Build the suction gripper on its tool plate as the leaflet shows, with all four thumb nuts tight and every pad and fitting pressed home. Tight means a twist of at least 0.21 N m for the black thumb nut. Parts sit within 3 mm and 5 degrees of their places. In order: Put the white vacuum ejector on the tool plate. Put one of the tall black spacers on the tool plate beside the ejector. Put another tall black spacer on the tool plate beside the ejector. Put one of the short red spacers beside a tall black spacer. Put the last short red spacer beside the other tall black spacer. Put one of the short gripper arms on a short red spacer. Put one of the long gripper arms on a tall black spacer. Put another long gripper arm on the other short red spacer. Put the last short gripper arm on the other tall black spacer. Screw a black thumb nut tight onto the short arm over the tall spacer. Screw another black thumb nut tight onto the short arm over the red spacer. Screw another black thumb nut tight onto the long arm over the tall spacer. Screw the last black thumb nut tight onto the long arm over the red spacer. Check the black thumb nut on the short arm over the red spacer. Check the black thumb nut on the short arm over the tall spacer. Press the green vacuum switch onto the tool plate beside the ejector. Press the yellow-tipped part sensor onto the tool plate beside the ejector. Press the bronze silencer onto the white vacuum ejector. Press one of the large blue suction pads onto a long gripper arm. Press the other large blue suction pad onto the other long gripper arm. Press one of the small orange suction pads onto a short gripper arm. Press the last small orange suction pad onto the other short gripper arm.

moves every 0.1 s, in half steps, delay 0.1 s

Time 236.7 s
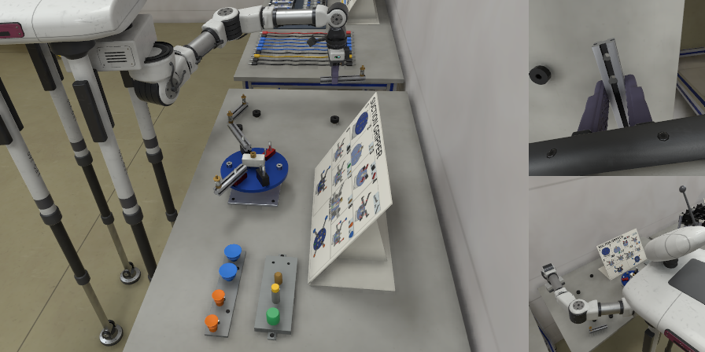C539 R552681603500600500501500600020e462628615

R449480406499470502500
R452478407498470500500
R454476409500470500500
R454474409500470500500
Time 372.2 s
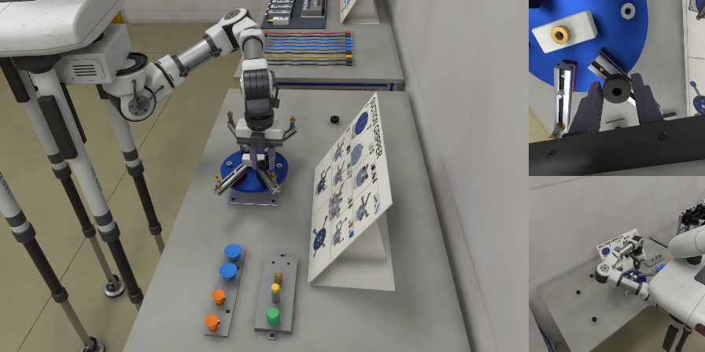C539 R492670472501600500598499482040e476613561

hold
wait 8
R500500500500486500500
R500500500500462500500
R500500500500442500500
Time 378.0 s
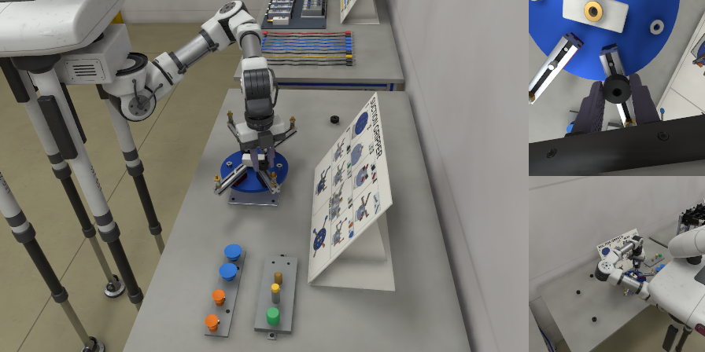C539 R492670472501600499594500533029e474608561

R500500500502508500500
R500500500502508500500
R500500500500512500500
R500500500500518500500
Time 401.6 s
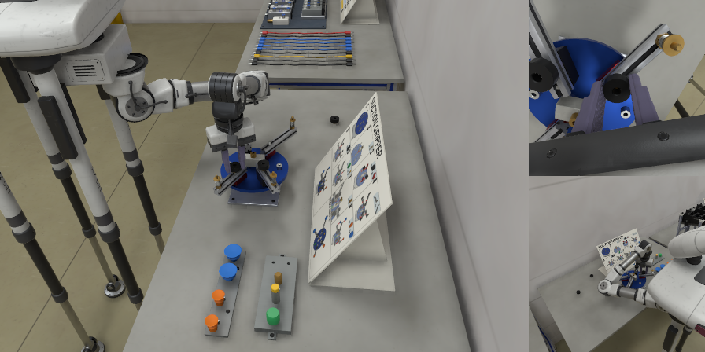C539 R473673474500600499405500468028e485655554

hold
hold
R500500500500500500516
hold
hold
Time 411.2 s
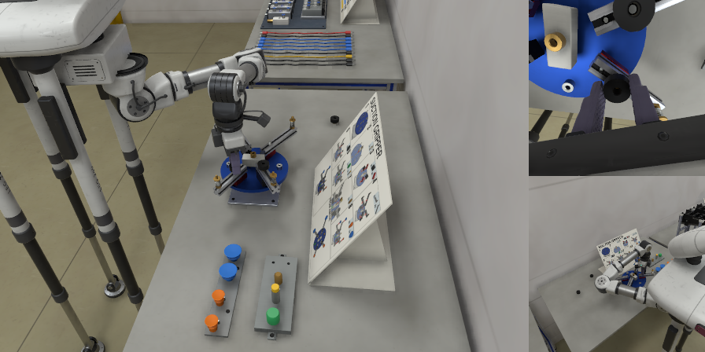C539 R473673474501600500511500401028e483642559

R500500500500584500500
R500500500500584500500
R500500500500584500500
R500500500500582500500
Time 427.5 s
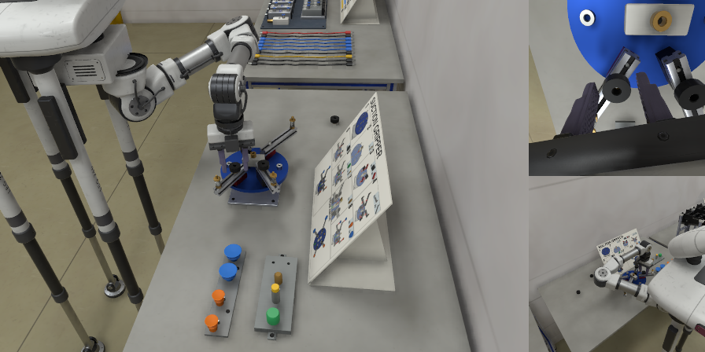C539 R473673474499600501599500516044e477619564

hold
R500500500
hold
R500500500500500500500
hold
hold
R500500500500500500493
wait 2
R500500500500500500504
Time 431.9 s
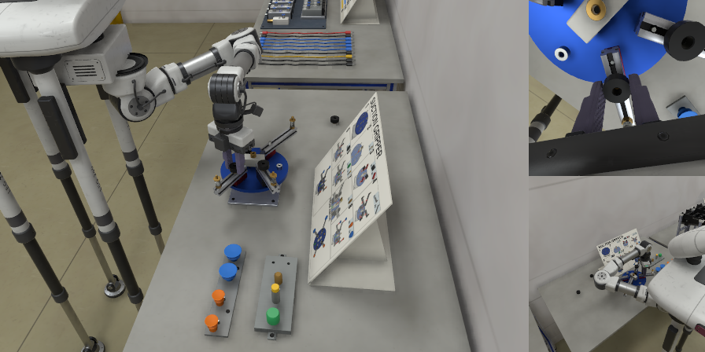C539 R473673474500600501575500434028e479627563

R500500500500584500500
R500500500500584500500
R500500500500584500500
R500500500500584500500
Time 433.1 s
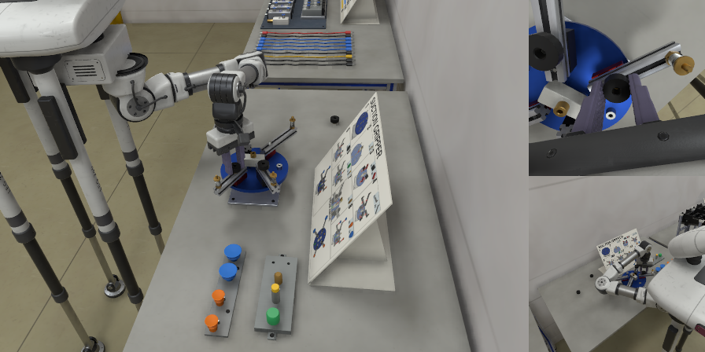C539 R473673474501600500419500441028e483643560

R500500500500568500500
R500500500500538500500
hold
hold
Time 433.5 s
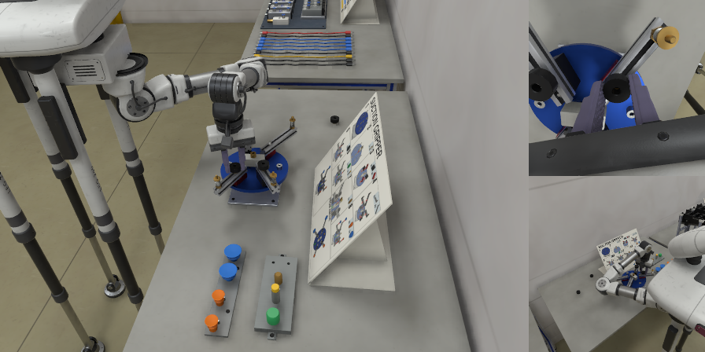C539 R473673474501600499403500477028e484647558

R500500500500500500516
hold
hold
hold
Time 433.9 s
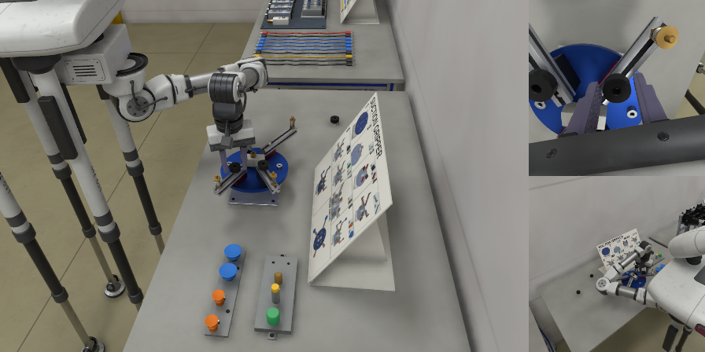C539 R473673474501600499403500477044e484647558

hold
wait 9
R500500500500488500500
R500500500500464500500
R500500500500444500500
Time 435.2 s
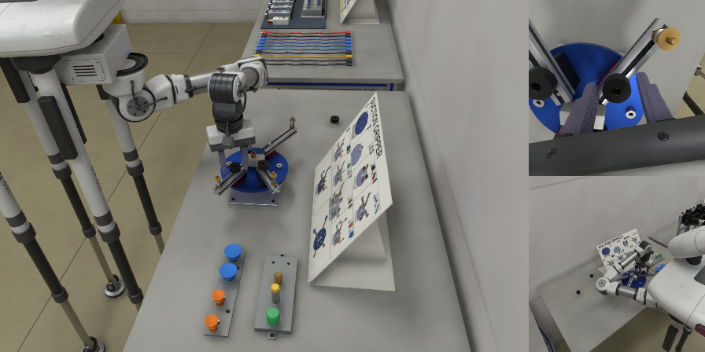C539 R473673474501600499404500471044e484646558

R500500500500436500500
R500500500500436500500
R500500500500436500500
R500500500500436500500
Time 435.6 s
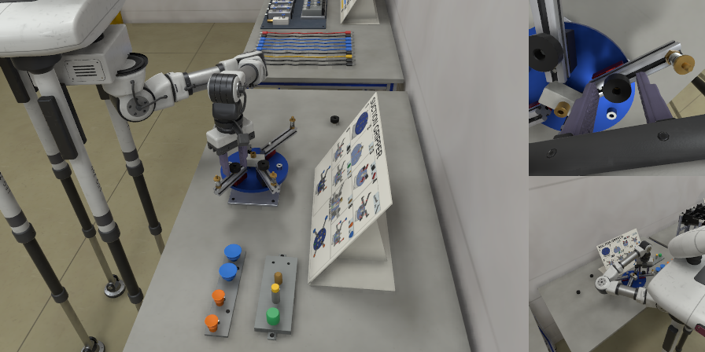C539 R473673474501600500426501432044e483643560

R500500500500434500500
R500500500500434500500
R500500500500436500500
R500498500500436500500
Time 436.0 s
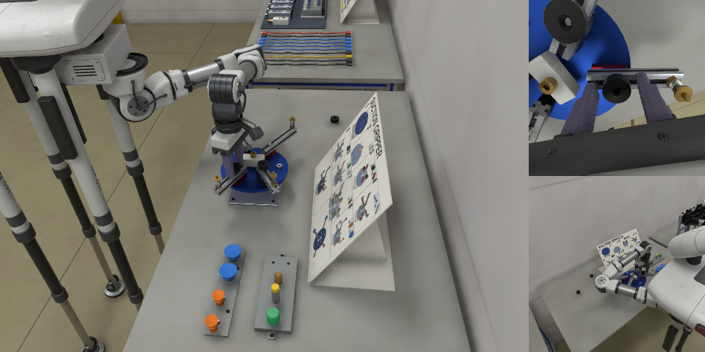C539 R473673474501600500465501406044e482638561

R500500500498436500500
R500500500498436500500
R500500500500436500500
R500500500500436500500
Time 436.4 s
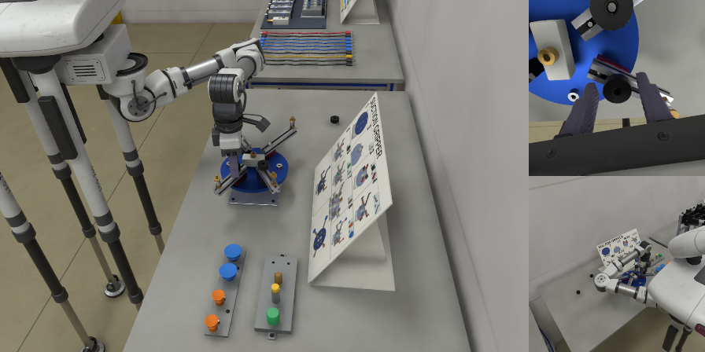C539 R473673474501600500510500401044e481634562

R500500500500434500500
R500500500500434500500
R502500500500436500500
R500500500500436500500
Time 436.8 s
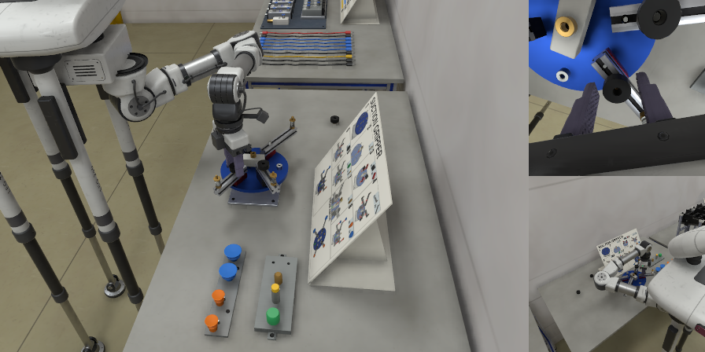C539 R473673474501600501554500416044e480629563

R500498500500436500500
R498498500500436500500
R500500500500436500500
R500502500500436500500
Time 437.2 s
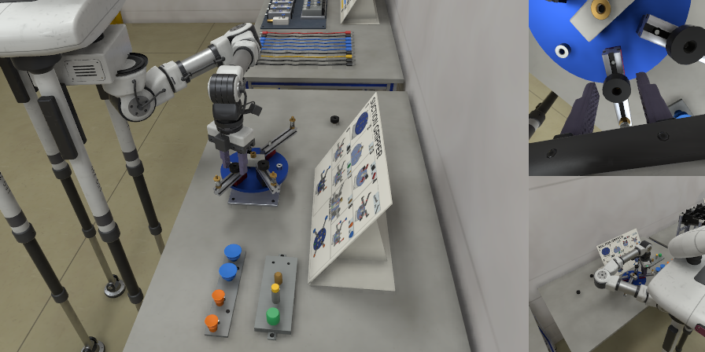C539 R473673474500600501586500449044e479624563

R500500500498436500500
R500500500498434500500
R500500500500434500500
R500500500500436500500
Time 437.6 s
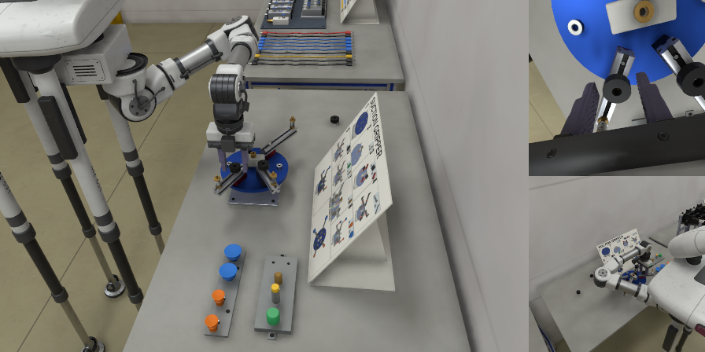C539 R473673474500600501600500493044e477619564

R500500500500448500500
R500500500500472500500
hold
hold
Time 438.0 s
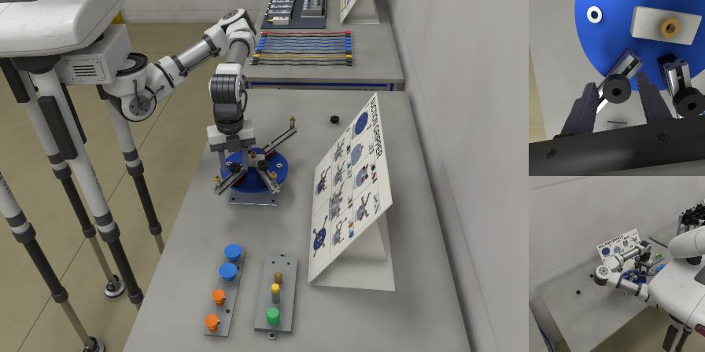C539 R473673474499600501597500523044e475614564

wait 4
R500500500500500500493
hold
hold
R500500500500500500504
hold
R500500500500500500493
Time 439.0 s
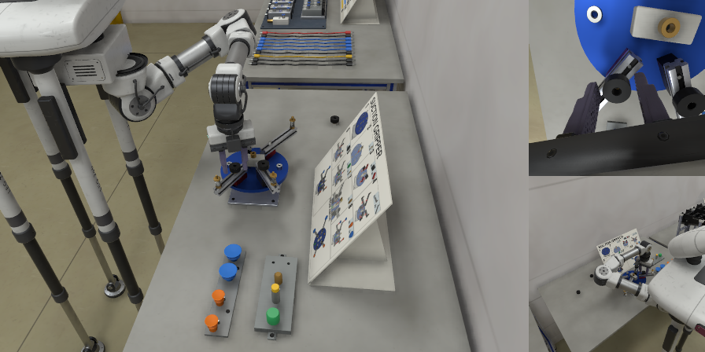C539 R473673474499600501597500523037e475614564

hold
hold
R500500500500500500493
hold
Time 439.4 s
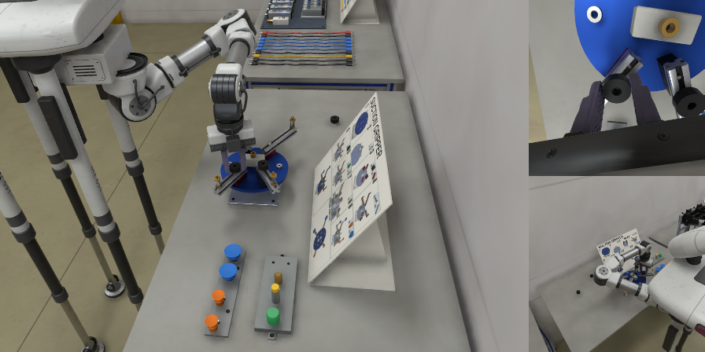C539 R473673474499600501597500523028e475614564

hold
hold
R500500500500500500493
R500500500500500500504
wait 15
R500500500500514500500
R500500500500546500500
R500500500500572500500
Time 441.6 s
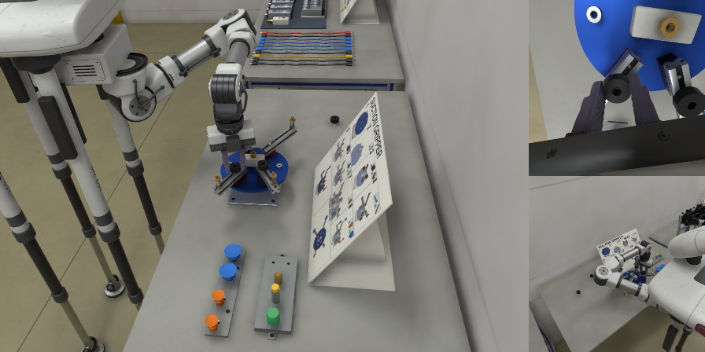C539 R473673474499600501599500516028e476616564

R500500500500582500500
R500500500500584500500
R500500500500584500500
R500500500500584500500
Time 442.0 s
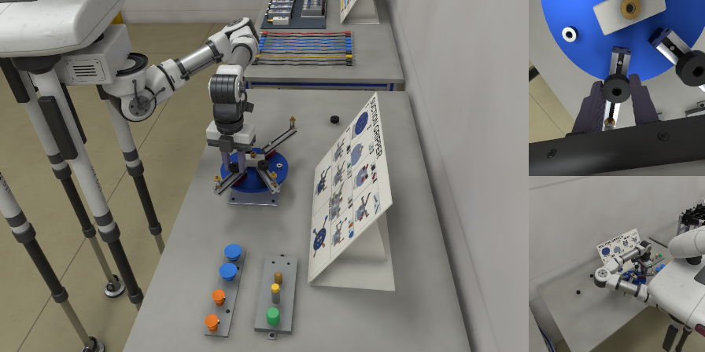C539 R473673474500600501591500459028e478623564

R500500500500584500500
R500500500500584500500
R500500500500582500500
R500500500500582500500
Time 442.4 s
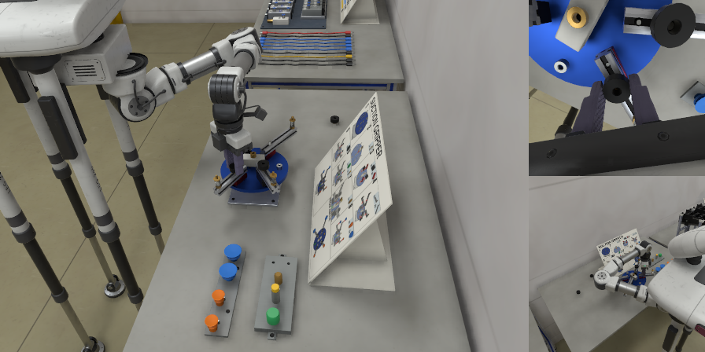C539 R473673474500600501558500418028e480627563

R500500500500584500500
R500500500500584500500
R500500500500584500500
R500500500500584500500
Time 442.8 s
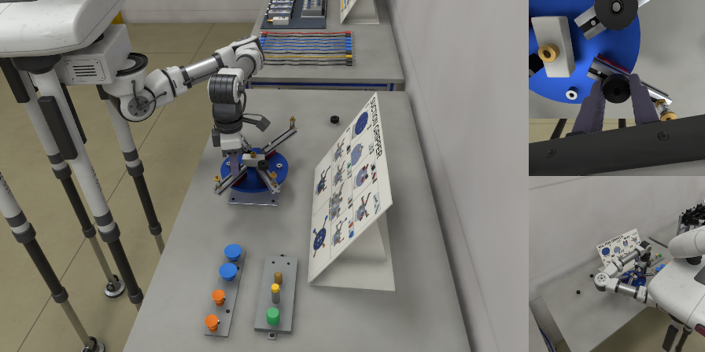C539 R473673474501600500495500400028e481635562

R500500500500584500500
R500500500500584500500
R500500500500582500500
R500500500500582500500
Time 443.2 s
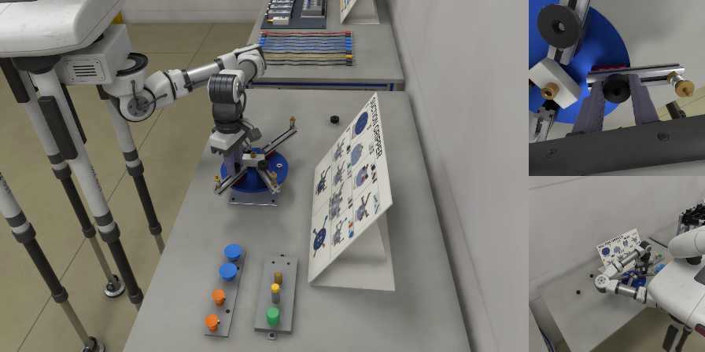C539 R473673474501600500445500416028e482639561

R500500500500584500500
R500500500500584500500
R500500500500568500500
R500500500500538500500
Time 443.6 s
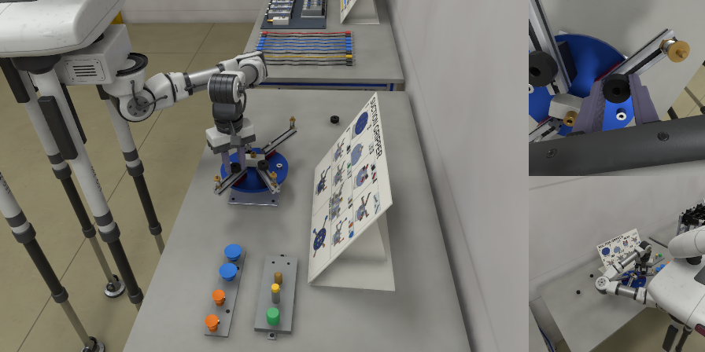C539 R473673474501600499408500461028e483644560

hold
hold
R500500500500500500516
hold
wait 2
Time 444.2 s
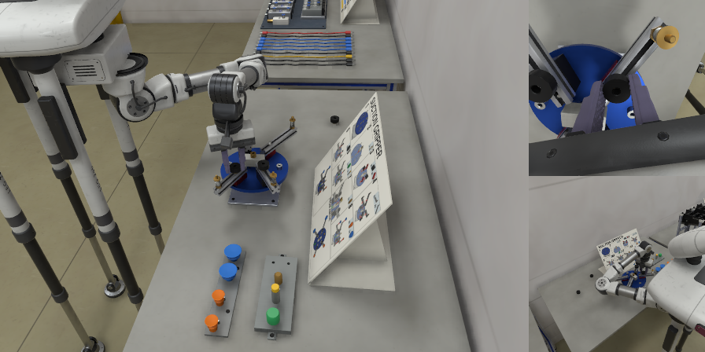C539 R473673474501600499403500477028e483645559

hold
hold
hold
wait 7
R500500500500488500500
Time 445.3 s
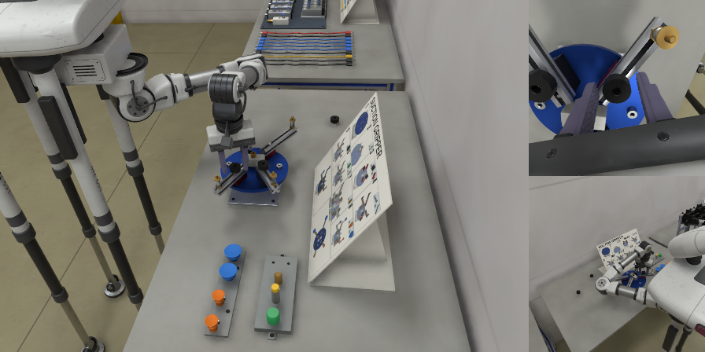C539 R473673474501600499403500477044e483645559

R500500500500464500500
R500500500500444500500
R500500500500436500500
R500500500500436500500
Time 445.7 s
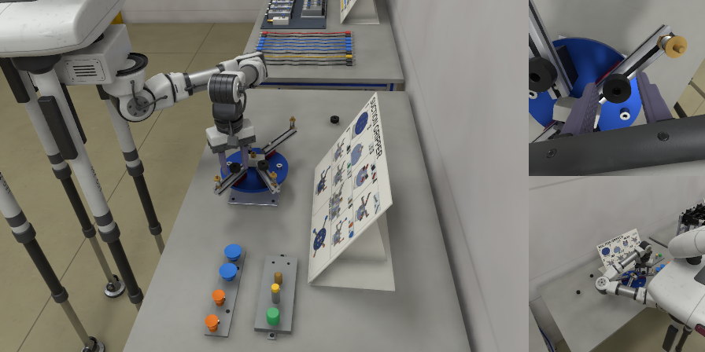C539 R473673474501600499410501456044e483643560

R500500500500436500500
R500500500500434500500
R500500500500434500500
R500500502500436500500
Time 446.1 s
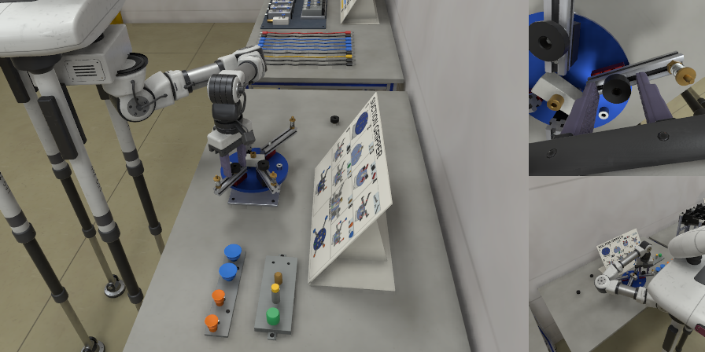C539 R473674474501600500439501421044e482639561

R500500500500436500500
R500500500500436500500
R500500500500436500500
R500500500498436500500
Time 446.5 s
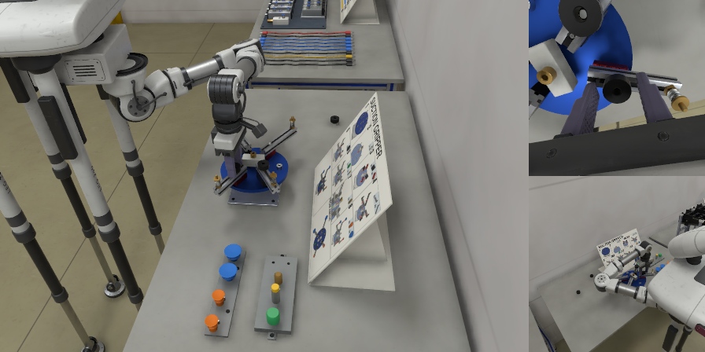C539 R473674474501600501481501402044e481634562

R500500500498436500500
R500500500500434500500
R500500500500434500500
R500500500500436500500
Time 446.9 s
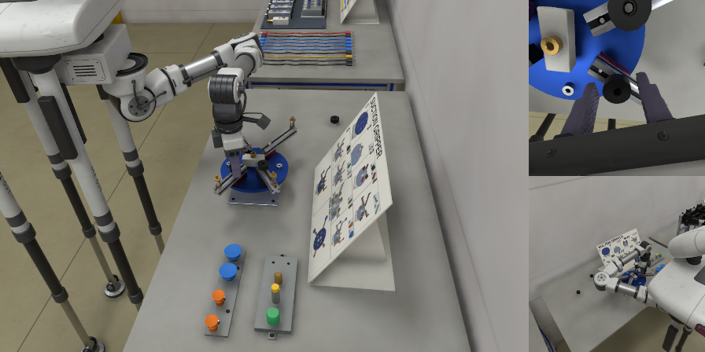C539 R473674474501600501527500404044e480630563

R500498500500436500500
R500498500500436500500
R500500500500436500500
R500500500500436500500
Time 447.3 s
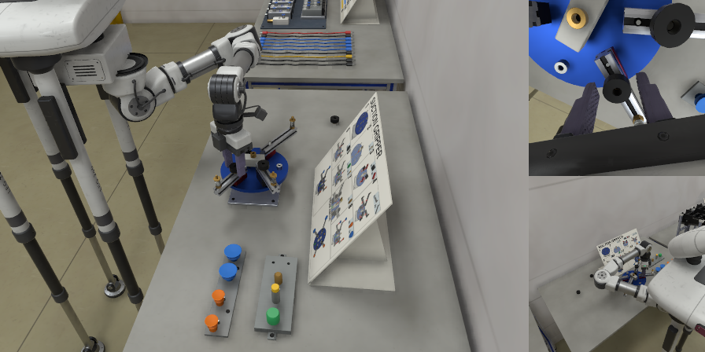C539 R473673474500600501572501430044e478623564

R500500500498436500500
R500500500498436500500
R500500500500434500500
R500500500500434500500
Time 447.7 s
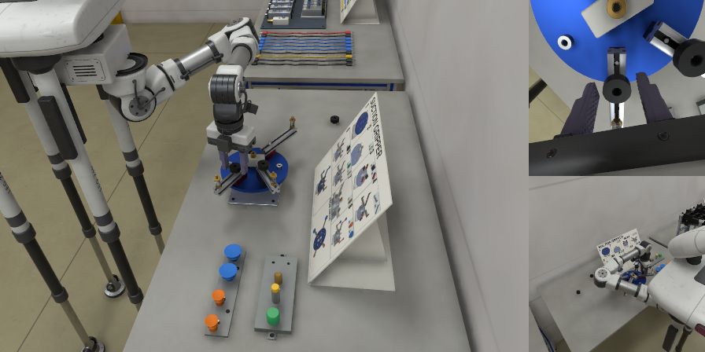C539 R473674474500600501593500464044e477620564

R498500500500436500500
R499500502500436500500
R500500500500448500500
R500500500500472500500
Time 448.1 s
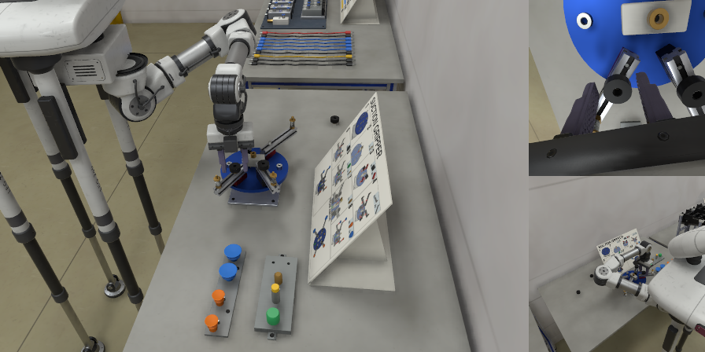C539 R473674475500600501599500516044e474613564

hold
R500500500
R500500500500500500500
R501500498
hold
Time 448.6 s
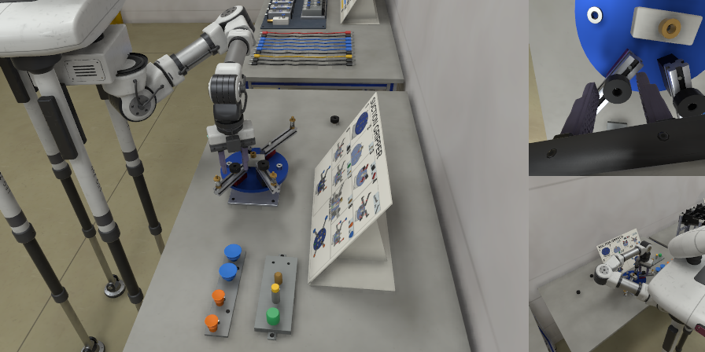C539 R473674474499600501597500523044e474612564

hold
hold
R500500500500500500493
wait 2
R500500500500500500504
R500500500500500500493
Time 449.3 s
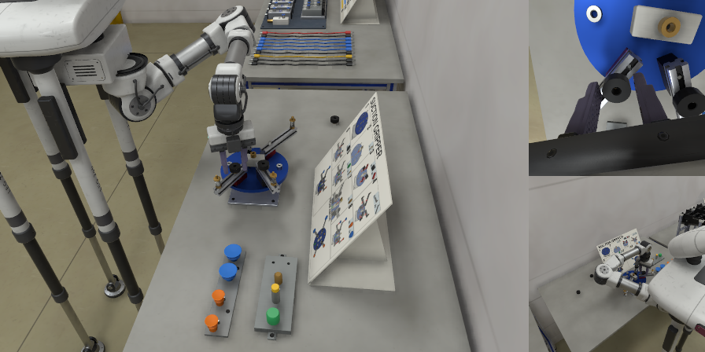C539 R473674474499600501597500523037e474612564

hold
hold
hold
R500500500500500500493
hold
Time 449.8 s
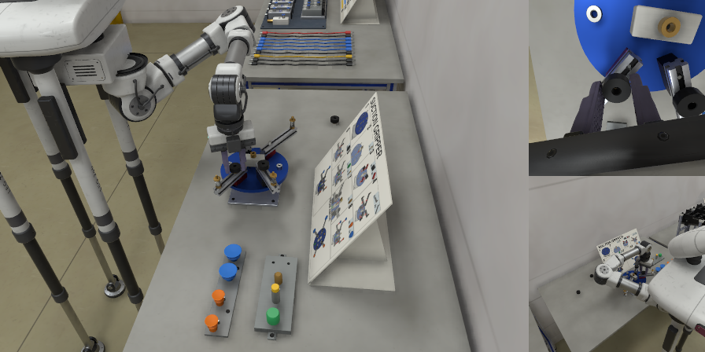C539 R473674474499600501597500523028e474612564

hold
hold
R500500500500500500493
R500500500500500500504
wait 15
R500500500500516500500
R500500500500546500500
R500500500500572500500
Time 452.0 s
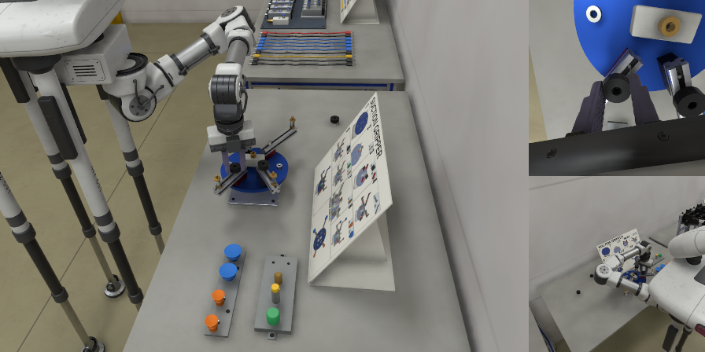C539 R473674474499600501598500519028e474612564

R500500500500582500500
R500500500500584500500
R500500502500584500500
R500500502500584500500
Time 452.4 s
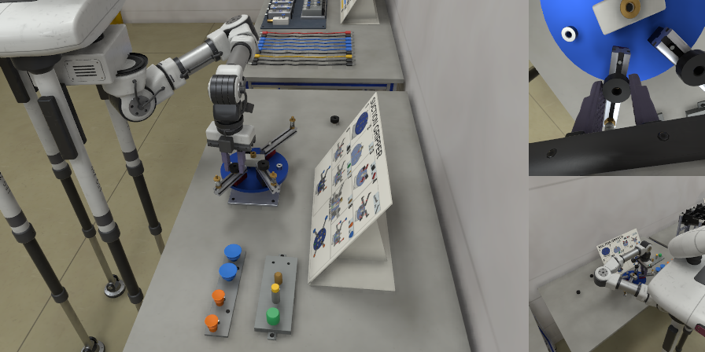C539 R473674474500600501594500465028e477619564

R500500500500582500500
R498500500500582500500
R498500500500584500500
R498500500500584500500
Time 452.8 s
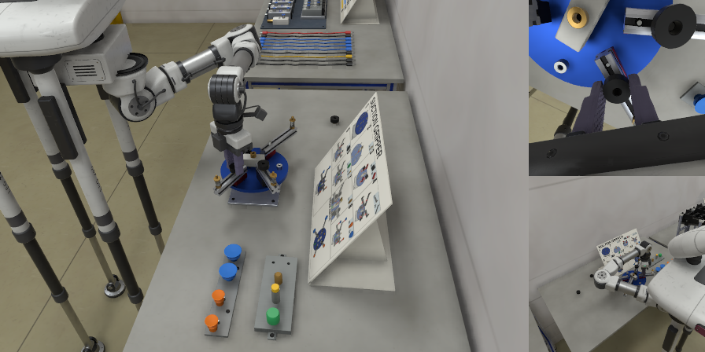C539 R473674474501600501552500415028e479627563

R500500500500584500500
R500500500500584500500
R500500500500584500500
R500500500500584500500
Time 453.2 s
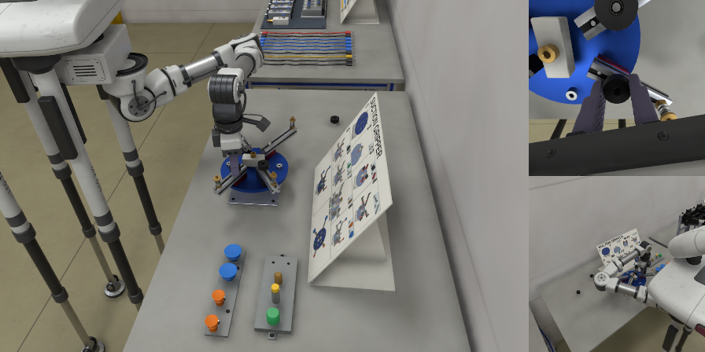C539 R473674474501600500495500400027e481633562

R500500502500584500500
R500500502500584500500
R500500500500584500500
R500500500500582500500
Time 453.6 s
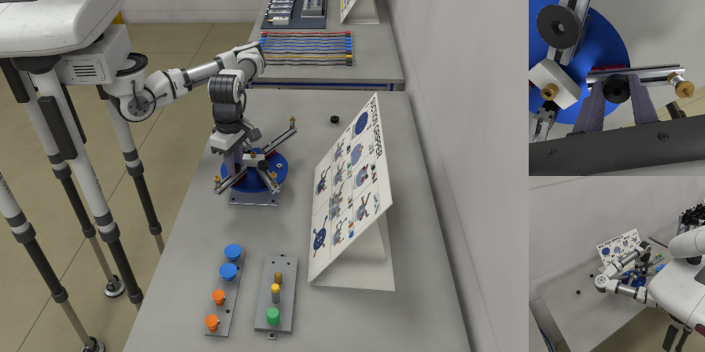C539 R473674474501600500445500416027e482637562

R502500500500582500500
R502500500500584500500
R502500501500570500500
R502500501500538500500
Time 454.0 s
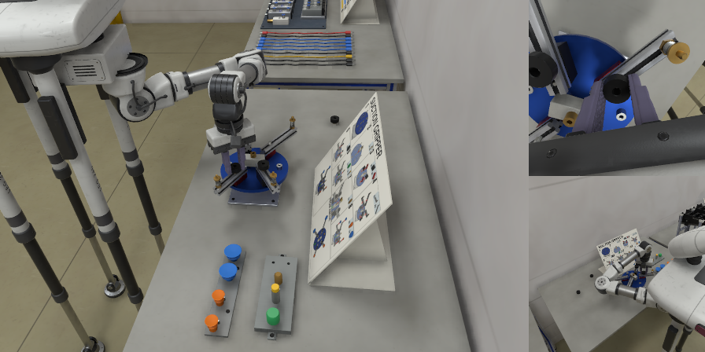C539 R473674474500600499405500468027e483643560

hold
hold
R502500500500498500516e497484505
hold
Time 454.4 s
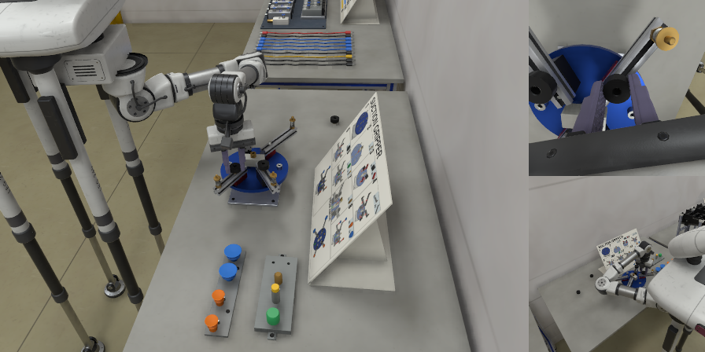C539 R473674474500600499402500478027e483643560

hold
hold
hold
hold
